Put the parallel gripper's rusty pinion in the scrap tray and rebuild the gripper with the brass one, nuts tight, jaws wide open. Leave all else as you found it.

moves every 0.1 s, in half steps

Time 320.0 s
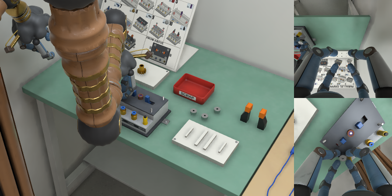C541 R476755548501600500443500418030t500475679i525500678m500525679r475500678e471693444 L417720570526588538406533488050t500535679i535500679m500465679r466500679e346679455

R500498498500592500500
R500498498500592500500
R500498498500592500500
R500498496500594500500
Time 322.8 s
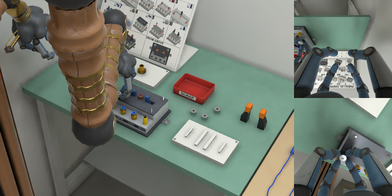C541 R476755548501600500563500422030t500475679i525500678m500525679r475500678e468693444 L417720570526588538406533488050t500535679i535500679m500465679r466500679e346679455

R500500496500584500500
R500500498500568500500
R500498498500546500500
R500498498500520500500
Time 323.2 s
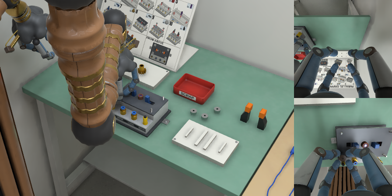C541 R476755548501600500514500401030t500475679i525500678m500525679r475500678e467693444 L417720570526588538406533488050t500535679i535500679m500465679r466500679e346679455

hold
hold
hold
R498502498t500504500i496500500m500495500r504500500
R498504498
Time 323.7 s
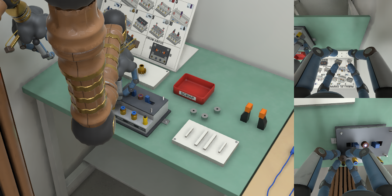C541 R476755548501600500514500401026t500477679i524500679m500523679r476500679e467693444 L417720570526588538406533488050t500535679i535500679m500465679r466500679e346679455

Rt500504500i496500500m500495500r504500500
Rt500504500i496500500m500496500r504500500
Rt500502499i497500499m500496498r503500499
Rt500506496i491500495m500490494r509500495
Rt500510494i485500491m500484490r515500491
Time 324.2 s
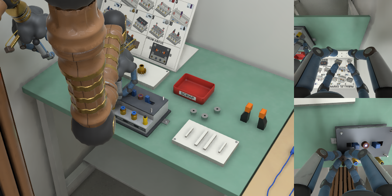C541 R476756548501600500514500401018t500480678i520500678m500518678r481500678e467693444 L417720570526588538406533488050t500535679i535500679m500465679r466500679e346679455

R500498498502498500500t500511494i485500491m500484491r515500491
R500498498502480500500
R500498498500456500500
R500496498500432500500
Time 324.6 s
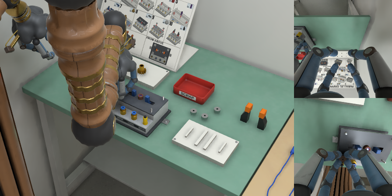C541 R476756548501600500537500407018t500481678i519500677m500518678r481500677e468693444 L417720570526588538406533488050t500535679i535500679m500465679r466500679e346679455

R500496498500414500500
R500498498500408500500
R500498498500408500500
R500496498500408500500
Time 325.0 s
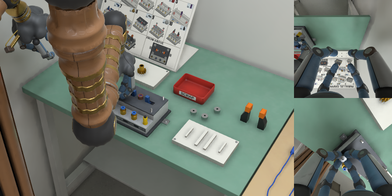C541 R476756548500600501588500453018t500481678i519500677m499518678r481500677e468693444 L417720570526588538406533488050t500535679i535500679m500465679r466500679e346679455

R500498498500406500500
R500498498500406500500
R498498496500408500500
R498498496500408500500
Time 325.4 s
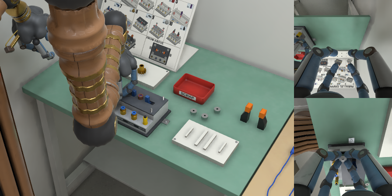C541 R476756548500600501599500513018t500481678i519500677m499518678r481500677e468693444 L417720570526588538406533488050t500535679i535500679m500465679r466500679e346679455

R498498498500406500500
R500498498500406500500
R500498498500408500500m502485491
R500498496500408500500
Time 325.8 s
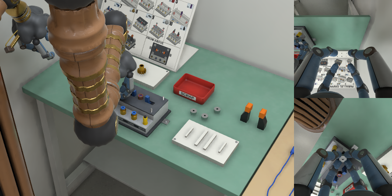C541 R476756548500600501559500581017t500481678i519500677m500518678r481500677e469693444 L417720570527588538406533488050t500535679i535500679m500465679r466500679e346678455

R500498496500408500500
R500498498500406500500
R500496498500406498500
R500496498500408498500
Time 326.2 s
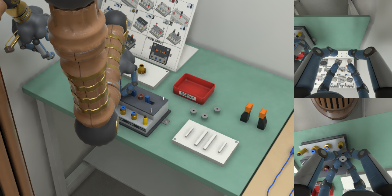C541 R476756548500600500492500600017t500481678i519500677m500518678r481500677e469693444 L417720570526588538406533488050t500535679i535500679m500465679r466500679e346679455

R500496498500408500500
R500496498500408500500
R500496498500406500500
R502496498500406500500
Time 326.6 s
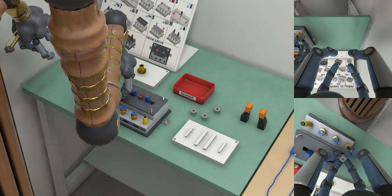C541 R476756548499600500435500576017t500481678i519500677m500518678r481500677e470693444 L417720570527588538406533488050t500535679i535500679m500465679r466500679e346679455

R500496498500408500500
R500496498500408498500m502485492r513499493
R500496498500408498500
R500496498500406500500
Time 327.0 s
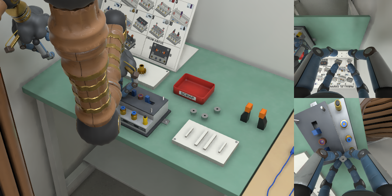C541 R476756548500600499401500515018t500481678i519500677m500518678r481500677e470693445 L417720570527588538406533488050t500535679i535500679m500465679r466500679e346679455

R500496496500406500500
R500496496500408500500e494500499
R500498496500408500500
R500498496500406500500
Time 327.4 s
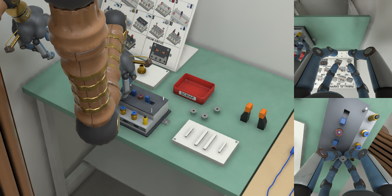C541 R476756548500600499416500446018t500481678i519500677m500518678r481500677e470693445 L417720570526588538406533488050t500535679i535500679m500465679r466500679e346678455

R502498498500406500500
R502498498500412500500
R500498498502430500500
R500498498502450500500
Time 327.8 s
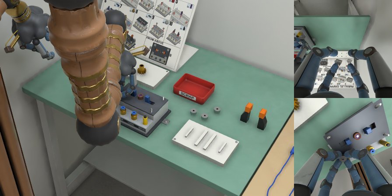C541 R476756548500600500469500405018t500481678i519500677m500518678r481500677e470693444 L417720570527588538406533488050t500535679i535500679m500465679r466500679e346678455

R500498498500474500500
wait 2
Rt500507497i491500496m502490495r509499496
Rt500502499i498500499m500498499r502500499
Rt500499500i501500500m500501500r499500500
Rt500499500i501500500m500501500r499500500
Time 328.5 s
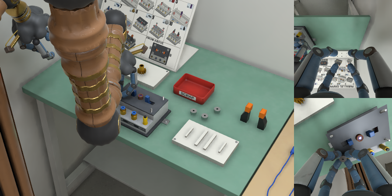C541 R476755548500600500476500403020t500480678i520500678m500520678r480500678e471693444 L417720570527588538406533488050t500535679i535500679m500465679r466500679e346678455

Rt500498499i502500499m500502499r498500499
Rt500498499
Rt500498500i502500500m500502500r498500500
R500498496i501500500m500501500r499500500
Rt500499501i501500501m500502501r499500501
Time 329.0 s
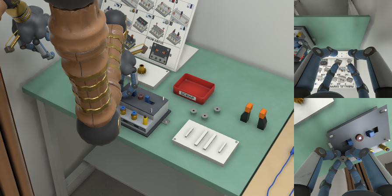C541 R476755548501600500476500403025t500477678i522500677m500522678r478500677e471693444 L417720570526588538406533488050t500535679i535500679m500465679r466500679e346678455

R500496498t500498501i502500501m500503501r498500501
R500496498
R500496498i502500501r498500501
R500496496500506500500t500499500
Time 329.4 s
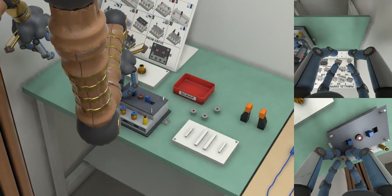C541 R476755548501600500476500403029t500476679i524500678m500525679r476500678e471693444 L417720570526588538406533488050t500535679i535500679m500465679r466500679e346678455

R500496498500526500500
R498498498502550500500
R498500498502572500500
R500500496500586500500
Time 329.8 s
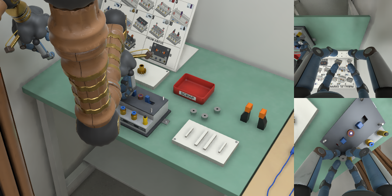C541 R476755548500600500436500423030t500475679i525500679m500525679r475500679e470693444 L417720570526588538406533488050t500535679i535500679m500465679r466500679e346678455

R500498496500592500500
R500498498500594500500
R500500498500592500500
R500498498500592500500
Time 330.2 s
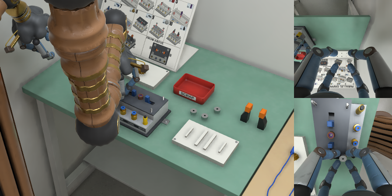C541 R476755548500600500403500474030t500475679i525500679m500525679r475500679e470693444 L417720570526588538406533488050t500535679i535500679m500465679r466500679e346678455

R498498498500592500500
R498498498500592500500
R500498498500594500500
R500498498500594500500
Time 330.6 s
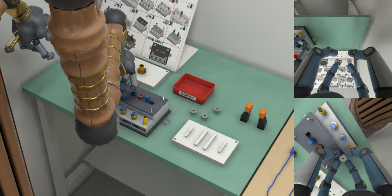C541 R476755548500600500410500544030t500475679i525500679m500525679r475500679e470693444 L417720570526588538406533488050t500535679i535500679m500465679r466500679e346678455

R500500498500592500500
R500500498502592500500
R500498498502592500500
R498498498500592502500
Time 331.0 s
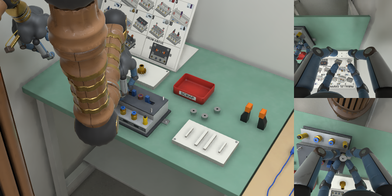C541 R476755548500600500461500592030t500475679i525500679m500525679r475500679e469693444 L417720570526588538406533488050t500535679i535500679m500465679r466500679e346678455

R498498498500594502500
R500498498500594500500
R500500498500592500500
R500500498502592500500
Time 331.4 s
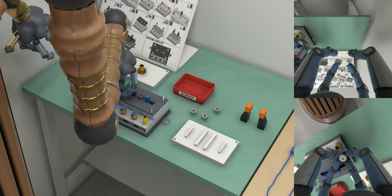C541 R476755548500600500531500595030t500475679i525500679m500525679r475500679e469693445 L417720570526588538406533488050t500535679i535500679m500465679r466500679e346678455

R500498496502592500500
R500496496500592500500
R500498498500592500500
R500498498500594500500
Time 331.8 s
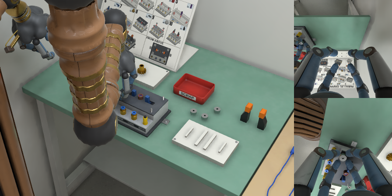C541 R476755548500600500590500544030t500475679i525500679m500525679r475500679e469693444 L417720570526588538406533488050t500535679i535500679m500465679r466500679e346678455

R500498496502594500500
R500498496502592500500
R500500496500592500500
R498500498500592500500
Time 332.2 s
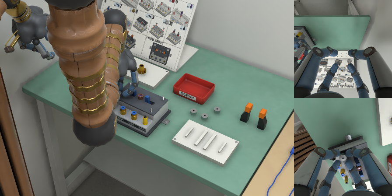C541 R476755548501600500598500482030t500475679i525500679m500525679r475500679e468693444 L417720570526588538406533488050t500535679i535500679m500465679r466500679e346678455

R498500498502592500500
R500500498502592500500
R500500496500594500500
R500498498500594500500
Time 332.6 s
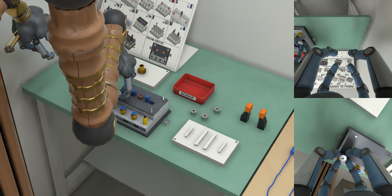C541 R476755548501600500555500417030t500475679i525500679m500525679r475500679e468693444 L417720570526588538406533488050t500535679i535500679m500465679r466500679e346678455

R500498498500584500500
R500498498500568500500
R500498498502546500500
R500498498502520500500
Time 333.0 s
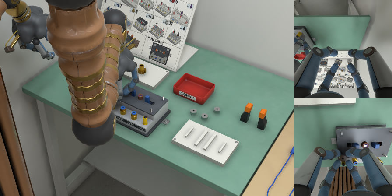C541 R476755548501600500514500401030t500475679i525500679m500525679r475500679e468693444 L417720570526588538406533488050t500535679i535500679m500465679r466500679e346678455

hold
hold
R500502498t500504500i496500500m500495500r505500500
R500504498
Rt500504500i495500500m500495500r505500500
